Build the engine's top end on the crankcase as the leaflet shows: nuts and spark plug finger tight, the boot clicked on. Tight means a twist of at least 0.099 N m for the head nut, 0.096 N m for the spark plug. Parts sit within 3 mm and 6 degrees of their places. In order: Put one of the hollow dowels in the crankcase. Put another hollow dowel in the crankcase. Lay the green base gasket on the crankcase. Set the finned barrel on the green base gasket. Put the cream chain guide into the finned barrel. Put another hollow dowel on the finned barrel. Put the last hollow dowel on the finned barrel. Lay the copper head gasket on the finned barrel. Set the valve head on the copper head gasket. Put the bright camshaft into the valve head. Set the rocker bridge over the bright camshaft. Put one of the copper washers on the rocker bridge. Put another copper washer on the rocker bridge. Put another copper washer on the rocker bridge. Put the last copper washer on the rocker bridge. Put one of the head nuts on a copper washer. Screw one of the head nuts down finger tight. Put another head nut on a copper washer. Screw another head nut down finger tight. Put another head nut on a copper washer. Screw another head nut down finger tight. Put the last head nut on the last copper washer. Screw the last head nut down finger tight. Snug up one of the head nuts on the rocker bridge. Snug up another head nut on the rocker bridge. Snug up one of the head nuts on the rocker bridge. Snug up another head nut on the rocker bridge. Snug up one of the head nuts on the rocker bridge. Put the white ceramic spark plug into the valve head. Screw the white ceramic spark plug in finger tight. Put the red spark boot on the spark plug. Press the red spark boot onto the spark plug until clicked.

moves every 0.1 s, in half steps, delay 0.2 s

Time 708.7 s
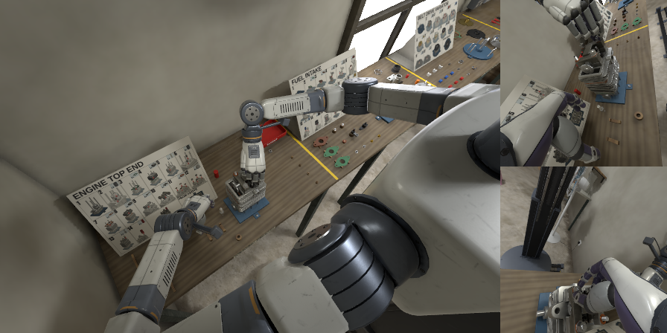C558 R500683354500600500507500400000t522537624i521560624m506544575r490540566l478539560e574627388 L456697321500600500478500403082t515502624i524405625m506405625r490460566l478461559e448612225

Rt505522490i499487495
hold
hold
Rt504521490
hold
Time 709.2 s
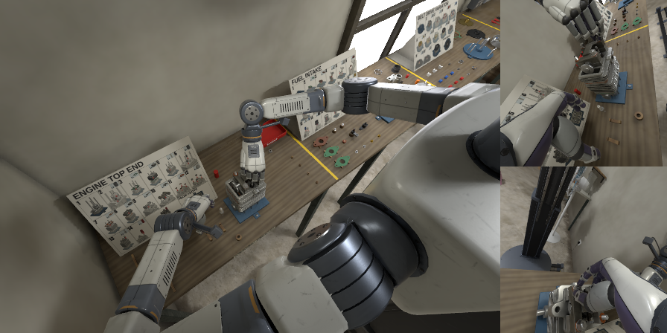C558 R500683354499600500507500400000t523539624i523561625m506544575r490540566l478539560e574627388 L456697321500600500478500403082t515502624i524405625m506405625r490460566l478461559e448612225

hold
hold
Ri498486494
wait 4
Rt510487500i500505500
Rt510487499
Rt511487499i499505500
Rt508484499i499507500
Rt506491500i499506501
Rt502495501
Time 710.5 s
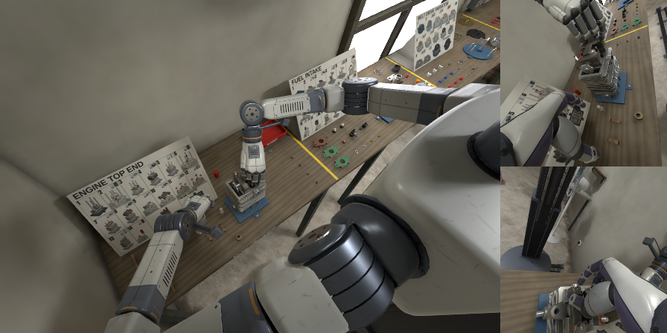C558 R500683353500600500507500400012t533527623i523566624m506544575r490540566l478539560e574627388 L456697321500600500478500403082t515502624i524405625m506405625r490460566l478461559e448612225

Rt499500501i499501501
hold
hold
R499500501500498500500
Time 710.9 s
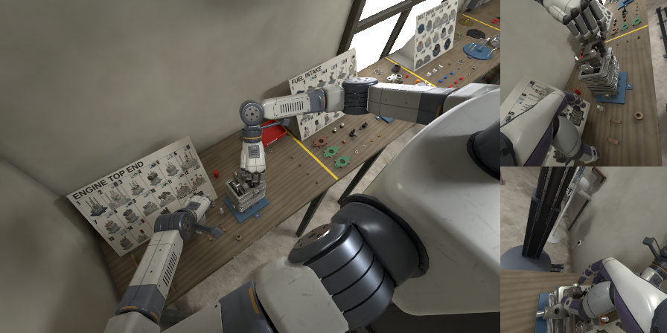C558 R500683354500600500507500400024t538518623i522572625m506544575r490540566l478539560e574627388 L456697321500600500478500403082t515502624i524405625m506405625r490460566l478461559e448612225

R499500501500494500500
R497500500500492500500
R499500499500492500500
R499500499500494500500
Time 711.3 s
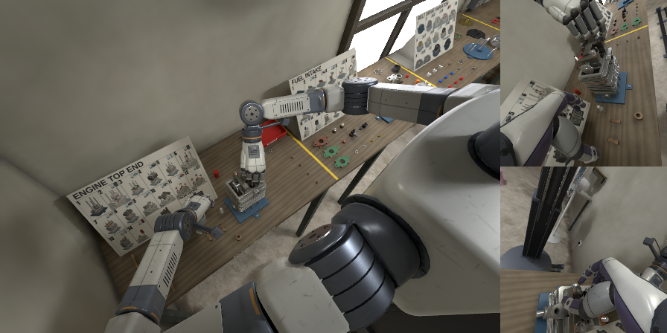C558 R500683354500600500508500400023t537519623i521571625m506544575r490540566l478539560e574627388 L456697321500600500478500403082t515502624i524405625m506405625r490460566l478461559e448612225

hold
hold
Rt488509501i500495500
hold
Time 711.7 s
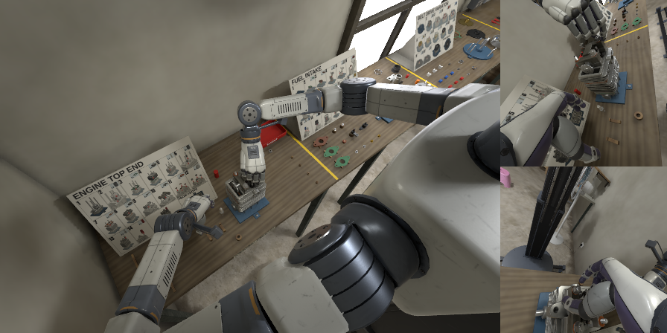C558 R500683354500600500512500401023t537519623i521571625m506544575r490540566l478539560e572626387 L456697321500600500478500403082t515502624i524405625m506405625r490460566l478461559e448612225

Ri500495500
hold
hold
hold
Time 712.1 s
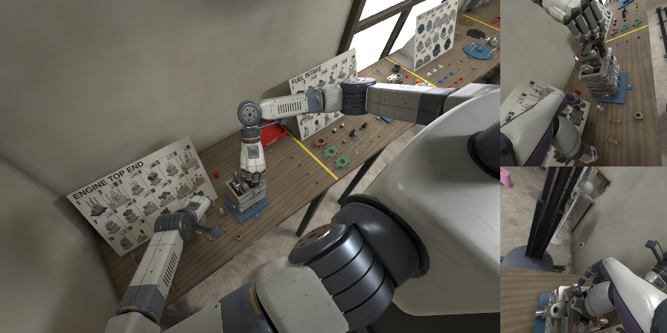C558 R500683354500600500512500401013t526527624i521566625m506544575r490540566l478539560e572626387 L456697321500600500478500403082t515502624i524405625m506405625r490460566l478461559e448612225

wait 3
Rt499510500i500494499
Rt499515497i500491497
Rt500516496i500491497
Rt501518494i500491497
Rt501520493i500491497
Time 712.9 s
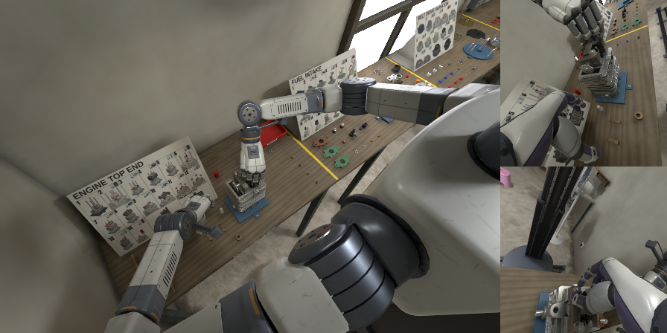C558 R500683354500600500512500401005t525533625i521562625m506544575r490540566l478539560e572626387 L456697321500600500478500403082t515502624i524405625m506405625r490460566l478461559e448612225

Rt502520492
Ri499490496
Rt502518492i499489496
hold
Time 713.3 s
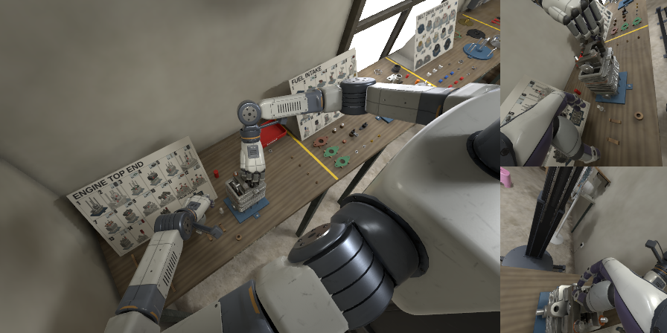C558 R500683354500600500512500401000t525539623i522561624m506544575r490540566l478539560e572626387 L456697321500600500478500403082t515502624i524405625m506405625r490460566l478461559e448612225

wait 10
Rt512517491
hold
hold
Rt504507496i499492497
Rt506505497i499492497
Rt505504497
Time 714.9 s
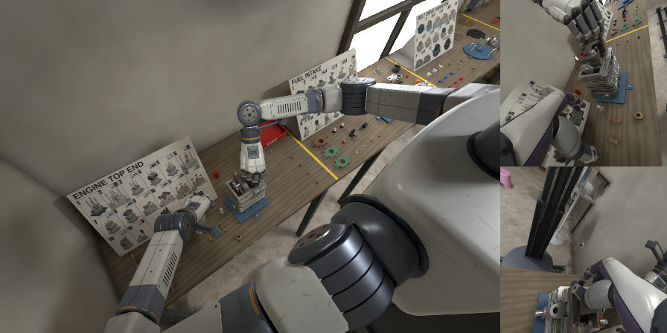C558 R500683353500600500513500401000t537549618i522559624m506544575r490540566l478539560e572626387 L456697321500600500478500403082t515502624i524405625m506405625r490460566l478461559e448612225

Rt502504498
Ri499492497
hold
hold
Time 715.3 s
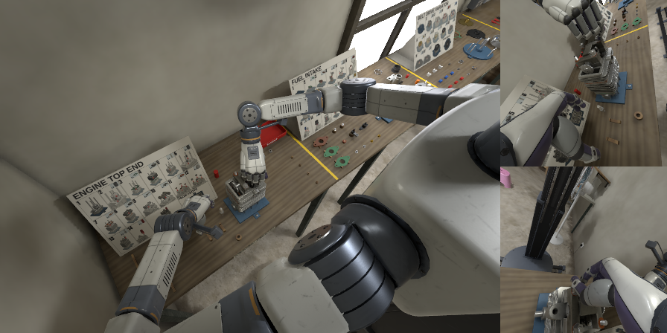C558 R500683353500600500513500401000t542557613i522557623m506544575r490540566l478539560e572626387 L456697321500600500478500403082t515502624i524405625m506405625r490460566l478461559e448612225

hold
hold
hold
hold
hold
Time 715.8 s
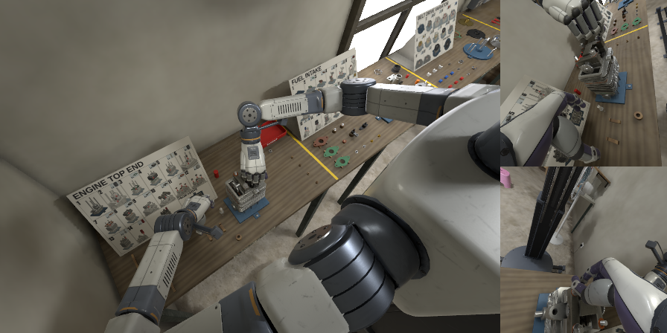C558 R500683353500600500513500401000t542557613i522556623m506544575r490540566l478539560e572626387 L456697321500600500478500403082t515502624i524405625m506405625r490460566l478461559e448612225

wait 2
Rt494481510i500507500
Rt496477509i499507500
Rt497479507i498507499
Rt499482502i499507499
Rt499482502i500510501
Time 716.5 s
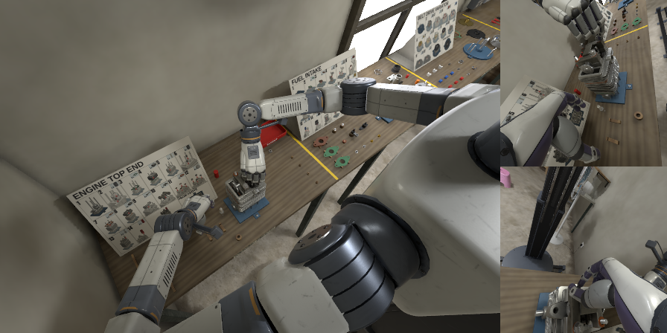C558 R500683353500600500512500401000t538543621i522561623m506544575r490540566l478539560e572626387 L456697321500600500478500403082t515502624i524405625m506405625r490460566l478461559e448612225

Ri501507502
Rt500492500i501502502
Ri500500502
hold
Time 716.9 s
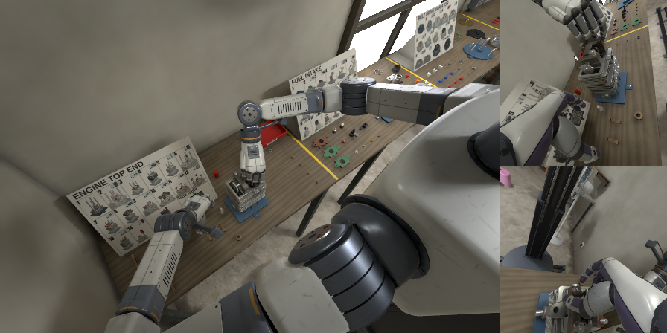C558 R500683354500600500512500401022t537521624i521572624m506544575r490540566l478539560e572626387 L456697321500600500478500403082t515502624i524405625m506405625r490460566l478461559e448612225

hold
hold
R500488500t478504501i494499500e497488506
R500476500
R500462506500504500500t483504501i495497500
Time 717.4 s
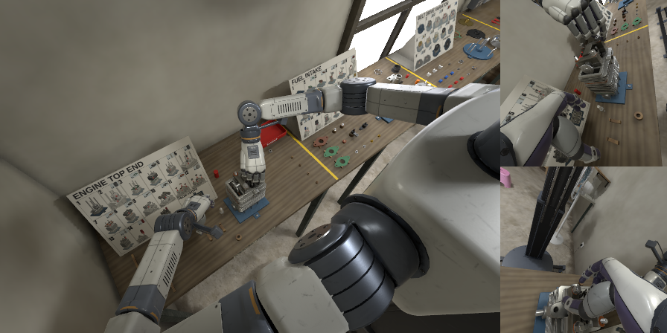C558 R500683354500600500512500401024t537519623i521571626m506544575r490540566l478539560e572626387 L456697321500600500478500403082t515502624i524405625m506405625r490460566l478461559e448612225

R504460510500510500500t495504500i499495500
R509468521500518500500t499504500
R515484530500526500500t500504499i500495499
R519500537499534499500t501511497i501489497m500500497r500500498l500501498
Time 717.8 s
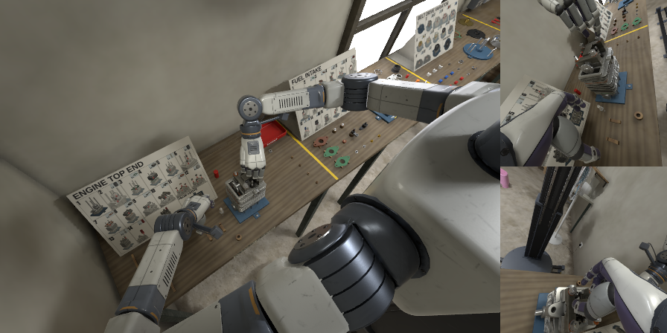C558 R500678354500600500511500401019t516523625i515570626m506543575r490540566l478539560e573623389 L456697321500600500478500403082t515502624i524405625m506405625r490460566l478461559e448612225

R522504540500538500500t500502499i500496499m500500499r500500499l500500499
R525506543500540500500t500506499i501493499m500500498r500500498l500500498
R525508543500540500500t500509498i501491497m500500497r500500497l501500497
R523510544500542500500t499497501i499506501m500500502r500500501l500500501e560502520
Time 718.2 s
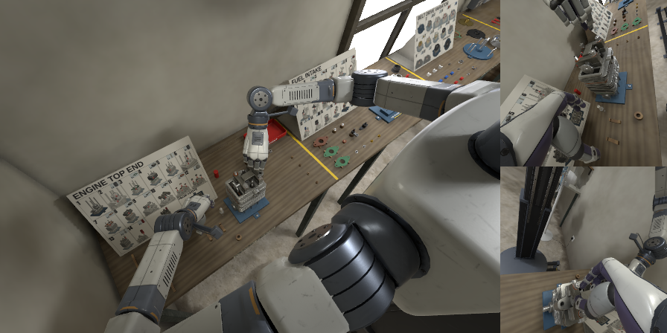C558 R503676361500600500490500401005t516532623i516560624m506543573r490541565l478539559e582624393 L456697321500600500478500403082t515502624i524405625m506405625r490460566l478461559e448612225

R522510546500542500500m500500502l500500502
R522510546500540500500l500500502
R522510546500540500500m500500501l500500501
R520514547500540500500
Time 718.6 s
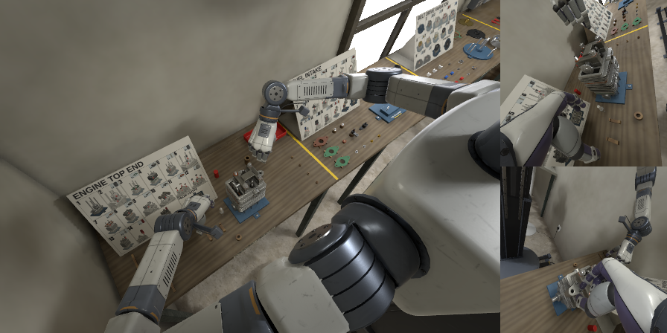C558 R508677369500600500463500407007t515531623i515562624m506543574r490540565l479539559e594625397 L456697321500600500478500403082t515502624i524405625m506405625r490460566l478461559e448612225

R519516549500540500500
R517520547499540501500
R514524550501542501500
R514528550501542501500
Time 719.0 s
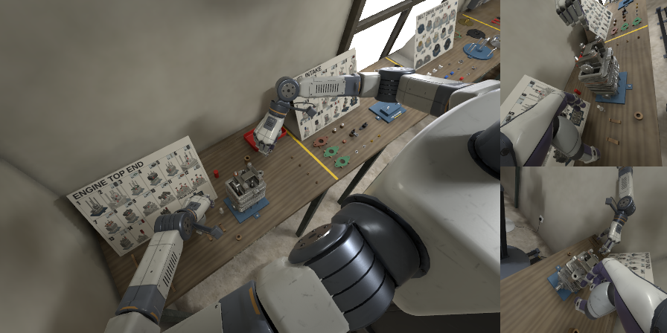C558 R511679377500600500443500418011t514528624i515566625m506543574r490540566l479539560e604626399 L456697321500600500478500403082t515502624i524405625m506405625r490460566l478461559e448612225

R513532551500540500500
R510536551500540500500
R507542554500540500500e524506496
R507546554500540500500
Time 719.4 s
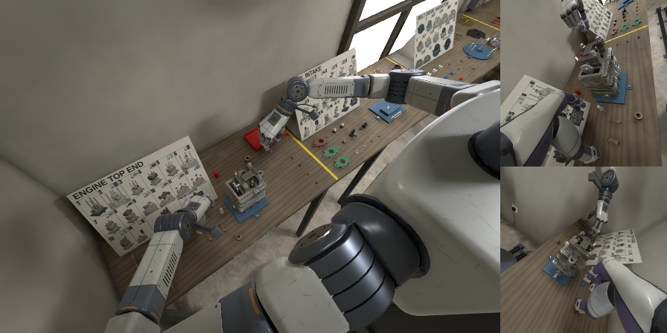C558 R514685388500600500421500439012t515528624i515566625m506543575r490540566l479539560e612627398 L456697321500600500478500403082t515502624i524405625m506405625r490460566l478461559e448612225

R510550554500540500500
R510552551501542501500
R509552550501542501500
R507552551500540500500
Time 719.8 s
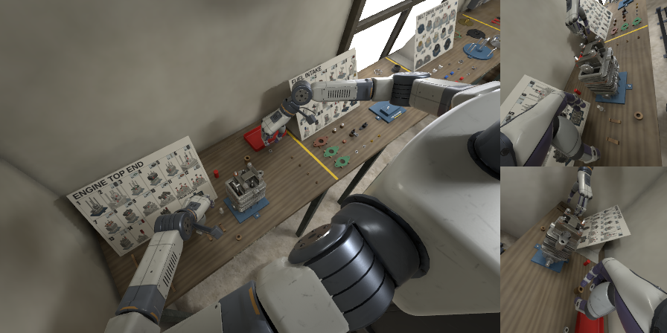C558 R516693398500600499407500462012t515528624i515566625m506543575r490540566l479539560e616629397 L456697321500600500478500403082t515502624i524405625m506405625r490460566l478461559e448612225

R506552552501540499500
R503560552501540499500
R503570550501540501500
R502574542501538501500
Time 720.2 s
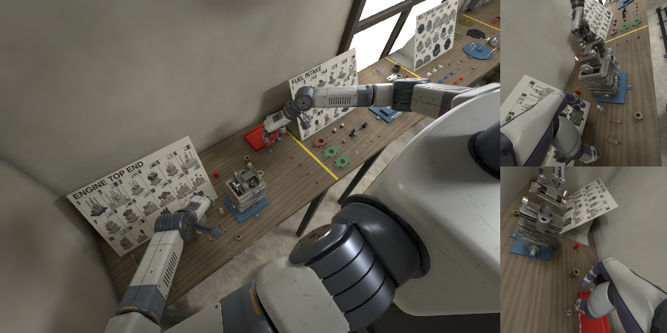C558 R517702406500600499401500485012t515528624i515566625m506543575r490540566l479539560e617633395 L456697321499600500478500403082t515502624i524405625m506405625r490460566l478461559e448612225

R502574537501536501500
R502568528501528499500
R504562524501522499500
R503550514503514500500
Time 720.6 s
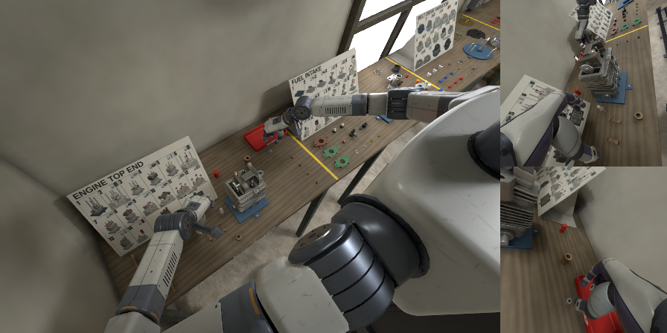C558 R518715415500600499401500511012t515528624i515566625m506543575r490540566l479539560e614638391 L456697321499600500478500403082t515502624i524405625m506405625r490460566l478461559e448612225

R501536507501510501500
R500522503
R501514501500504500500
R499508501
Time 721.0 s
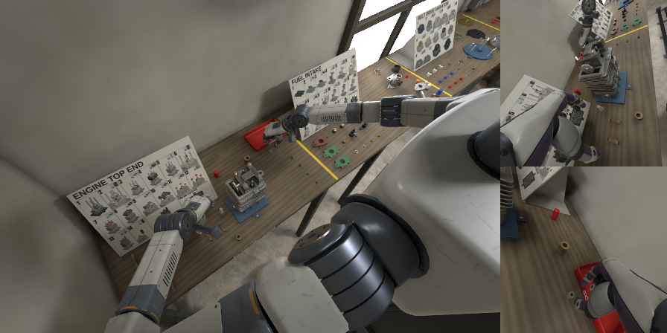C558 R518726420500600500403500524012t515528624i515566625m506543575r490540566l479539560e610642387 L456697321500600500478500403082t515502624i524405625m506405625r490460566l478461559e448612225

hold
hold
hold
hold
